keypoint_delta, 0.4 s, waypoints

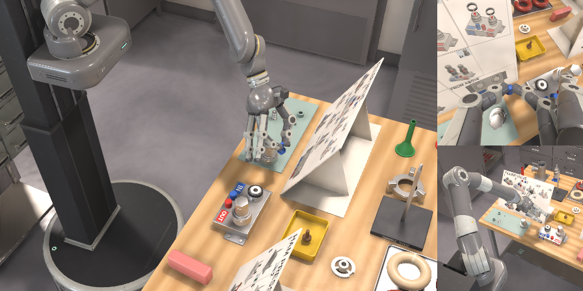R 136 1050 1068, 33 80 -50, -80 -5 -59, 4, tips 0 -15 175, 30 106 172, 0 12 178, -30 98 175. Camera 1206, -3 70 71, 100 4 0

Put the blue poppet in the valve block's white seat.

R450509441476493474479494486t500511496i500502499m500483492r500500500
